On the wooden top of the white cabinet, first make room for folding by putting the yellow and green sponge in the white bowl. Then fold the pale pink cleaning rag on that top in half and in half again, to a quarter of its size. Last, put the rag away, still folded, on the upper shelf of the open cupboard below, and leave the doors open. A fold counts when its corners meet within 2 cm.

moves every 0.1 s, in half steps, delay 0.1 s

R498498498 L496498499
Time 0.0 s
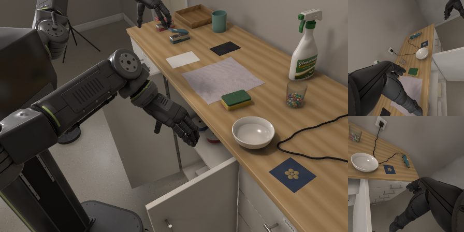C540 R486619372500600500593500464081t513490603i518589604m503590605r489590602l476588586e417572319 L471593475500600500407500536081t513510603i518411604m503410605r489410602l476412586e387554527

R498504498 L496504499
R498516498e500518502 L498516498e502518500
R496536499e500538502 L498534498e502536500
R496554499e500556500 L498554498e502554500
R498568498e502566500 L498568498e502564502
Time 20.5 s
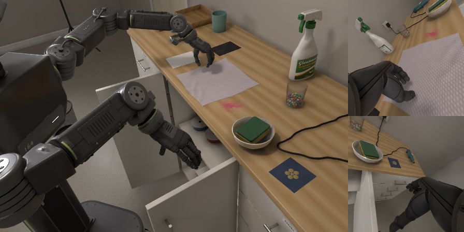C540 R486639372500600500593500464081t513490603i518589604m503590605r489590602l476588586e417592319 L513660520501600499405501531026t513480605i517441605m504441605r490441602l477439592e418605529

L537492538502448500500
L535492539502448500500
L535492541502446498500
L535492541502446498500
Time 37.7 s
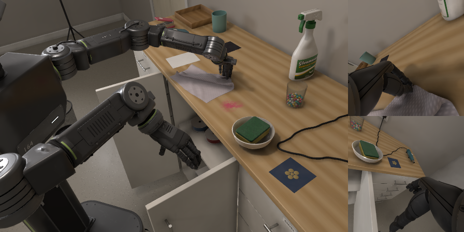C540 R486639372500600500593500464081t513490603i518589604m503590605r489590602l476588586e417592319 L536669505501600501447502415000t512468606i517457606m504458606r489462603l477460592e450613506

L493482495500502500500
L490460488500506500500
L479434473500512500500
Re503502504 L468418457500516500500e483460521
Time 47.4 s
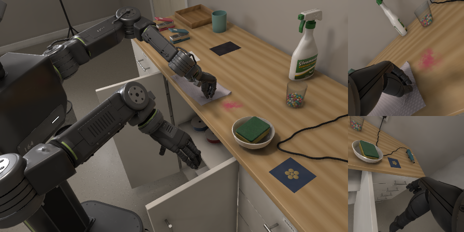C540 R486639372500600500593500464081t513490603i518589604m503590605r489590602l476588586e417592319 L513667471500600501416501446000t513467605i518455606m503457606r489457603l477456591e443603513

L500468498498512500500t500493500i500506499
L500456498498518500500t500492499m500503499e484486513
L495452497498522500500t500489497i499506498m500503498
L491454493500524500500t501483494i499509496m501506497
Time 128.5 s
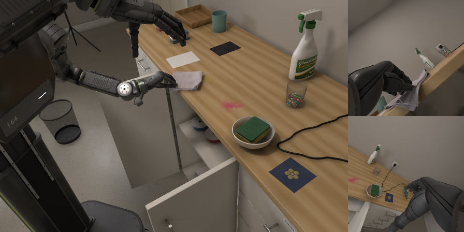C540 R483567383517598501598483508081t513490603i518589604m503590605r489590602l476588586e406543321 L479668497583553517448585488000t513466606i518456606m503460607r489462603l477460592e362639505

hold
hold
hold
L488498502
L480498503502502500500
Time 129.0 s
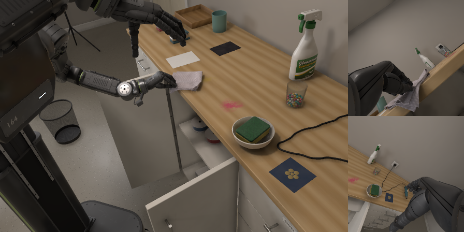C540 R483567383517598501598483508081t513490603i518589604m503590605r489590602l476588586e406543321 L479668497583553517448585488000t512466606i519459605m503461606r489462603l477460592e363639505

L475500506
L475500506
L480500503
hold
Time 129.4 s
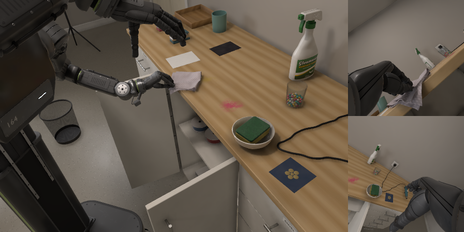C540 R483567383517598501598483508081t513490603i518589604m503590605r489590602l476588586e406543321 L476668498583553517448585490000t512466606i519459605m503461606r489462603l477460592e360636506

hold
L496498499
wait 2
L497500505
L495502509
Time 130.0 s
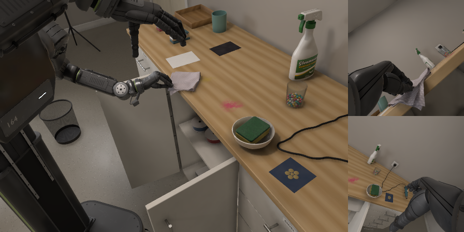C540 R483567383517598501598483508081t513490603i518589604m503590605r489590602l476588586e406543321 L475668499583553517448585490000t512466606i519459605m503461606r489462603l477460592e360636506

L496502513
L496502513500498498500
Lt501489497i498503499m501500499r500497500l499497500
L497500505t501497499i499496501m500495500r500492500l498493501
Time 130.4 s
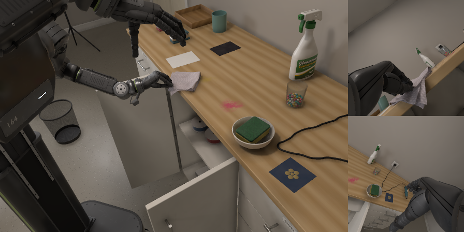C540 R483567383517598501598483508081t513490603i518589604m503590605r489590602l476588586e406543321 L475669500583553517448585490000t512466606i519459605m503461606r489462603l477460592e360635507

L498500500500500500500t500503499i500491502m500491500r500491500l499491500
L498498500t501504499i499493500m500491500r500492500
Lt501504499i499493499r500495500l500495500
Li499497498m500498500l501497500
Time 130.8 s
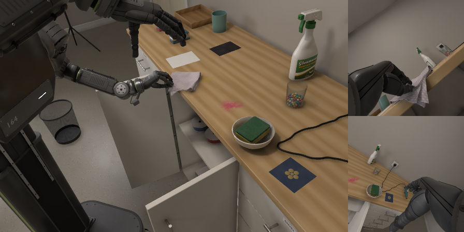C540 R483567383517598501598483508081t513490603i518589604m503590605r489590602l476588586e406543321 L475669501583553517448585489003t512468605i518453607m503452605r489453602l476451592e360635507

Lt500501500
Lt500502500i500498500m500498500r500497500l501497499
Lt500503500r500497500
L500496498i501498501m500497500r500497500l500497500
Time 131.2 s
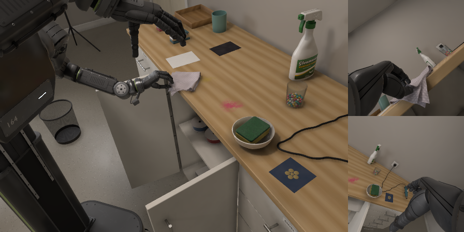C540 R483567383517598501598483508081t513490603i518589604m503590605r489590602l476588586e406543321 L475669501583553517448585489008t513471605i517450605m503450605r489450602l477448592e360635507

L500494500t500505500i500496500m500496500r500496500l500496500
L502490500t500502500i500498500m500498500r500498500l500498500
L502490500t500504500i500497500m500497500r500496500l500496500
L502490500t500502500i500498500m500498500
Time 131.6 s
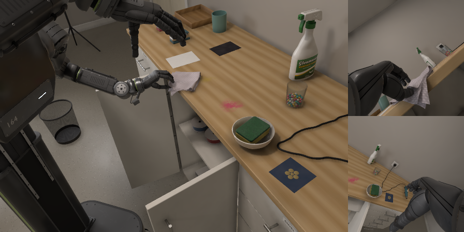C540 R483567383517598501598483508081t513490603i518589604m503590605r489590602l476588586e406543321 L475668501583553517448585489016t513475605i517447605m503447605r489446602l477445592e360635507

Ll500498500
hold
hold
hold
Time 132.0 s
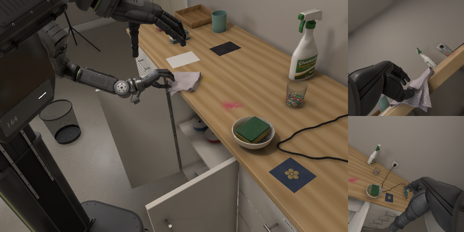C540 R483567383517598501598483508081t513490603i518589604m503590605r489590602l476588586e406543321 L476668501583553517448585489019t512477605i517445605m503445605r489444602l477442592e360635507

L489498496t500504500i500496500m500496500r500496500l500496500
L481498493
L472498489
L467500487
L469508483t500504500i500496500m500496500r500497500l500496500
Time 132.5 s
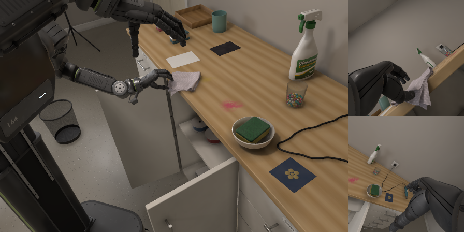C540 R483567383517598501598483508081t513490603i518589604m503590605r489590602l476588586e406543321 L473668500583553517448585489027t512480605i517441605m503441605r489440602l477439592e358634507

L472520480
L480526479
L484528480
L491520483
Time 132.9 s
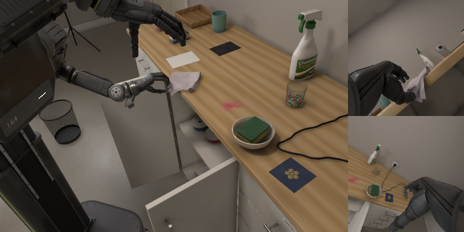C540 R483567383517598501598483508081t513490603i518589604m503590605r489590602l476588586e406543321 L469671497583553517448585489034t512484605i517437605m503437605r489437602l477435592e356635505

hold
hold
hold
hold
L509500503t500502500i500498500m500498500r500498500l500498500
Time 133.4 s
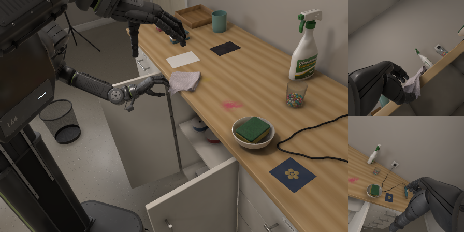C540 R483567383517598501598483508081t513490603i518589604m503590605r489590602l476588586e406543321 L469673496583553517448585489034t512484605i517437605m503437605r489437602l477435592e356635504

L521500504t500503500i500497500m500497500r500497500l500497500
L532500509e530512507
L536500510
L532498511
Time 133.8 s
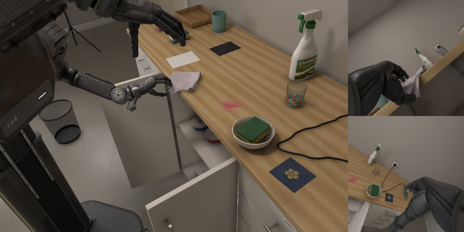C540 R483567383517598501598483508081t513490603i518589604m503590605r489590602l476588586e406543321 L472673497583553517449585489039t512486605i518435605m503434606r489434602l477432592e358636505

L528494511
L520490511
L512486512
L504482511
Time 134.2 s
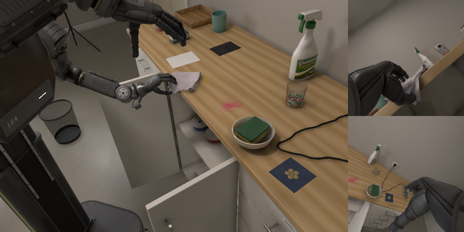C540 R483567383517598501598483508081t513490603i518589604m503590605r489590602l476588586e406543321 L477672499583553517448585489040t512487605i518434605m503434606r489434602l477432592e362638506

L500482510
L497486507
hold
hold
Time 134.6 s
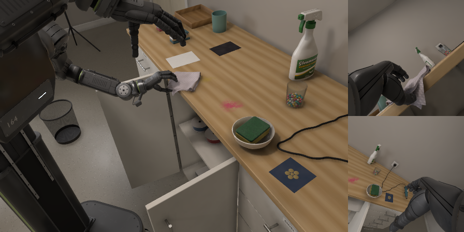C540 R483567383517598501598483508081t513490603i518589604m503590605r489590602l476588586e406543321 L477670500583553517448585489040t512487605i518434605m503434606r489434602l477432592e362637506

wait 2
L496494501t501497500i500501500m500501500r500505500l500505500
L496492503502500502500t501492499i500503500m500502499r500506500l500506500
L494492503t500495500i500505500m500505500r500504500l500504500
Lt500496500i500505500m500505500r500504500l500504500
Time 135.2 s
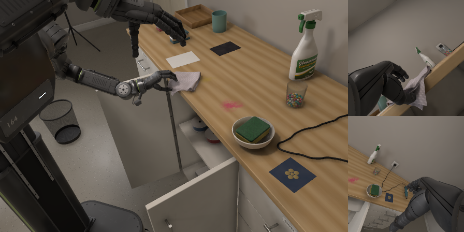C540 R483567383517598501598483508081t513490603i518589604m503590605r489590602l476588586e406543321 L477669501583553517448585489034t513482604i517436605m503436605r489439602l477437592e361636507

L494498499500500500500t500498500i500505500m500505500l500503500
L493498497t500497500i500505500m500505500r500505500l500505500
Lt500496500i500505500m500505500l500504500
L493498497i500505500m500505500r500506500l500505500
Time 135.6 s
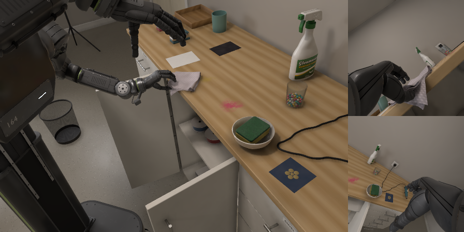C540 R483567383517598501598483508081t513490603i518589604m503590605r489590602l476588586e406543321 L476669501583553517448585490024t513479604i517443605m503442605r489443602l477441592e361636507

L494500499t500496500i500505500m500505500l500504500
L492500499t500496500i500505500m500505500r500505500l500505500
L492500499t500496500i500505500m500505500l500504500
L491500497t500496500i500505500m500505500r500505500l500505500
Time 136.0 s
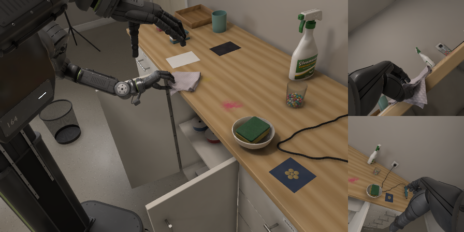C540 R483567383517598501598483508081t513490603i518589604m503590605r489590602l476588586e406543321 L476669501583553517448585490015t513475604i517448605m503447605r489448602l477446592e360636507

Lt500496500i500505500m500505500r500506500l500505500
L493500497t500496500i500505500m500505500r500506500l500505500
L493502497t500496500i500505500m500506500r500506500l500505500
L491502497t500496500i500506500m500506500r500506500l500506500
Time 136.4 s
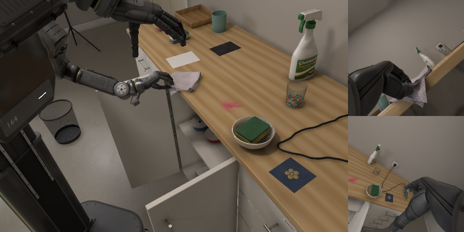C540 R483567383517598501598483508081t513490603i518589604m503590605r489590602l476588586e406543321 L475670500583553517448585490004t513471604i517454606m503453605r489454603l476452592e360636507

L494502499t499495500i500506499m500506500r500506499l500506500
Lt500494500i500506498m500506500l501505500
Lt500495499i500504499m501502499
Lt500490497i499506498m501504498
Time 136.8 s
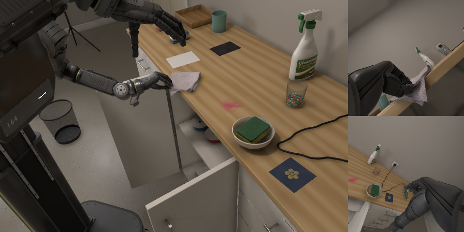C540 R483567383517598501598483508081t513490603i518589604m503590605r489590602l476588586e406543321 L474670500583553517448585489000t513471606i518457606m502459607r489461602l477459592e360635506

Lt501485495i499509497m501505497
hold
hold
hold
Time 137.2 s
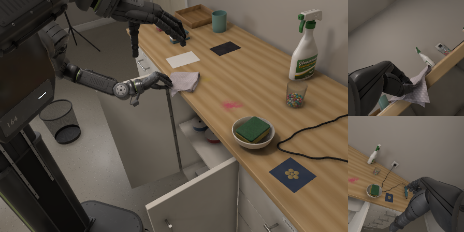C540 R483567383517598501598483508081t513490603i518589604m503590605r489590602l476588586e406543321 L474670500583553517448585490000t513469606i519458605m503460606r489462602l477460592e360635506

hold
L498498498
L499492496
L503488491
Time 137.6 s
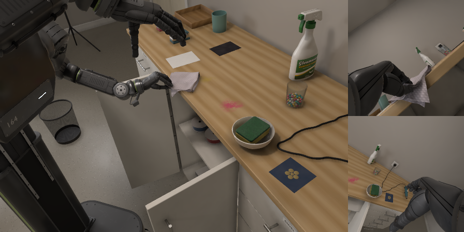C540 R483567383517598501598483508081t513490603i518589604m503590605r489590602l476588586e406543321 L474670500583553517448585490000t513469606i519458605m503460606r489462602l477460592e360635506

L504488487
L505494485500500498500
L503502483
L502506486
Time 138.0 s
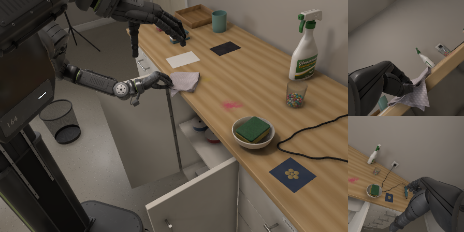C540 R483567383517598501598483508081t513490603i518589604m503590605r489590602l476588586e406543321 L475669498583553517448585489000t513469606i519458605m503460606r489462602l477460592e360637505

L500506490
hold
hold
hold
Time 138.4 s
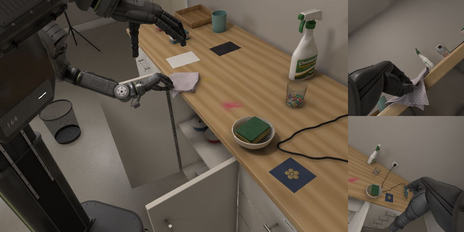C540 R483567383517598501598483508081t513490603i518589604m503590605r489590602l476588586e406543321 L476670497583553517448585489000t513469606i519458605m503460606r489462602l477460592e360637505

L502484498498500502500
L508470499499498504500e495500497
L514454502497498509500
L520444501498496511500
L527436503498496511500
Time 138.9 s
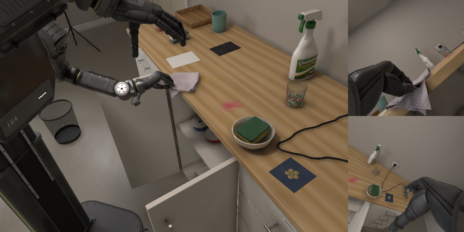C540 R483567383517598501598483508081t513490603i518589604m503590605r489590602l476588586e406543321 L477666498581555518446583488000t513469606i519458605m503460606r489462602l477460592e360638504

L531434503498494511500
L537434504498494511500
L541440505496494513500
L546446506496494513500
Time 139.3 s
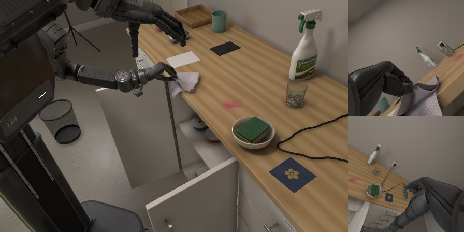C540 R483567383517598501598483508081t513490603i518589604m503590605r489590602l476588586e406543321 L482657498578560519442580485000t513469606i519458605m503460606r489462602l477460592e364636509

L546454506496496513500
L542460507498496513500
L536468506
L523478504499498506500
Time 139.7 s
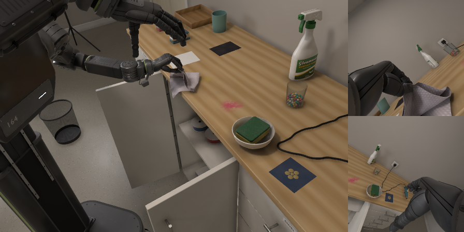C540 R483567383517598501598483508081t513490603i518589604m503590605r489590602l476588586e406543321 L488651500574565520438576483000t513469606i519458605m503460606r489462602l477460592e372632516

hold
hold
hold
hold
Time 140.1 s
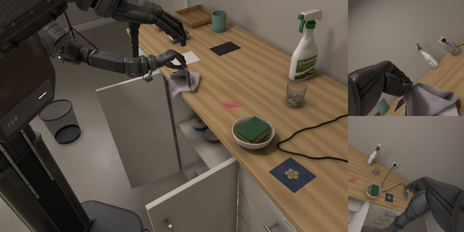C540 R483567383517598501598483508081t513490603i518589604m503590605r489590602l476588586e406543321 L491648500572567520436574482000t513469606i519458605m503460606r489462602l477460592e376629519

hold
L488506492502500498500
L478516481503498493500
L465530474503496491500
L458538469504496489500
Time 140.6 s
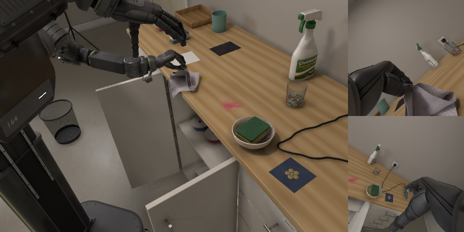C540 R483567383517598501598483508081t513490603i518589604m503590605r489590602l476588586e406543321 L490650499572566521437575482000t513469606i519458605m503460606r489462602l477460592e374632516

L456546471504496487500
L459550475504496485500e448552426
L462556480504498485500e453548427
L465556484504498487500
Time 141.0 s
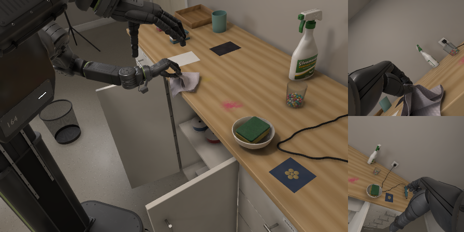C540 R483567383517598501598483508081t513490603i518589604m503590605r489590602l476588586e406543321 L484656495576560524442580482000t513469606i519458605m503460606r489462602l477460592e366639506

L472554489504500489500
L476552490503500491500
L481548495503500491500
L483542497
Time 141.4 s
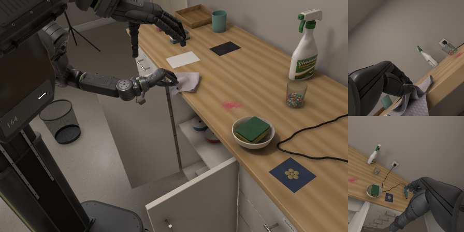C540 R483567383517598501598483508081t513490603i518589604m503590605r489590602l476588586e406543321 L481664494579556525447583483000t513469606i519458605m503460606r489462602l477460592e363642501

L487528498501500496500
hold
hold
hold
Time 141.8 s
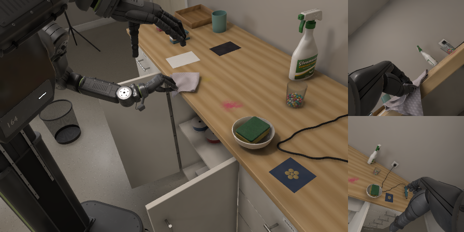C540 R483567383517598501598483508081t513490603i518589604m503590605r489590602l476588586e406543321 L479669493581553526449585484000t513469606i519458605m503460606r489462602l477460592e362643499

hold
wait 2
L494502501
L490506504
L487508506
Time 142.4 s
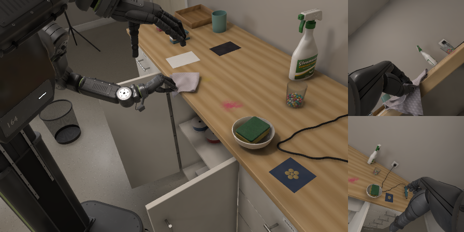C540 R483567383517598501598483508081t513490603i518589604m503590605r489590602l476588586e406543321 L478669494581553526449585484000t513469606i519458605m503460606r489462602l477460592e362643499

L487508506502500498500
L489506504t500490497i499505498m500501499r500497501l499498500
Lt500496498i499498499m500495499r500493501l499494500
Lt500500499i499494500m500492499r500491500l499492500
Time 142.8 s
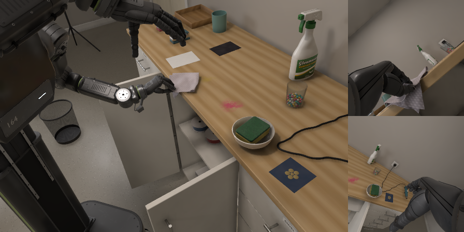C540 R483567383517598501598483508081t513490603i518589604m503590605r489590602l476588586e406543321 L477671494581553526450585484000t513469605i519458606m503460606r489460602l477459592e362643499

Lt500501499i499494499m500492499r500492500l500490500
Lt500503500i499495500l501495500
Lt500502500l501497500
Li500499500
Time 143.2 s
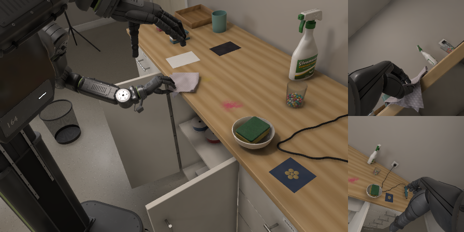C540 R483567383517598501598483508081t513490603i518589604m503590605r489590602l476588586e406543321 L477671494581553526450585484007t513470604i517451605m503451605r489451602l477450592e362642499

Lt500503500i500498500m500497501r501497500l500496500
L500496500
L500494500t500503500i500497500r500496500
L502492500t500504500i500496500m500496500r500496500l500496500
L502492500t500502500i500497500m500498500l500498500
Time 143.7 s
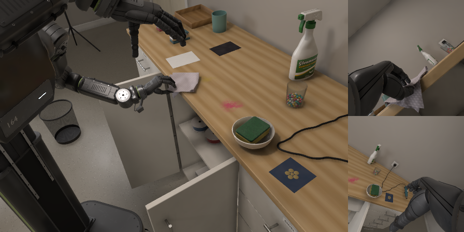C540 R483567383517598501598483508081t513490603i518589604m503590605r489590602l476588586e406543321 L477671495581553526450585484012t513473604i517449605m503448605r490448602l477446592e362642499

L502490500t500503500i500497500m500497500r500497500l500497500
L502490500
hold
hold
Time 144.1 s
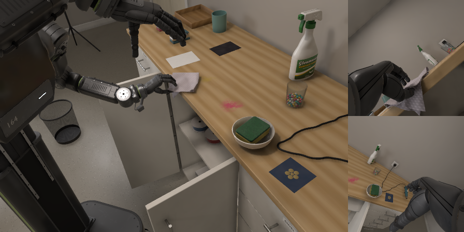C540 R483567383517598501598483508081t513490603i518589604m503590605r489590602l476588586e406543321 L478670495581553526450585484018t513476604i517445605m503445605r490444602l477443592e362643499

hold
L498498500
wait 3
L487500496
L476500492498500500500
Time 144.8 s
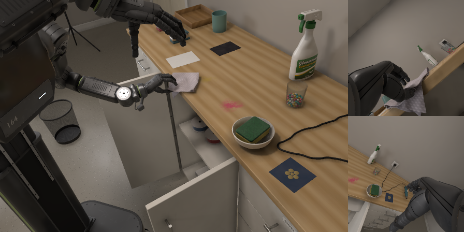C540 R483567383517598501598483508081t513490603i518589604m503590605r489590602l476588586e406543321 L478669495581553526450585484019t513477604i517445605m503445606r489444602l477443592e362642500

L463500488
L457498485
L453498486
L455496486
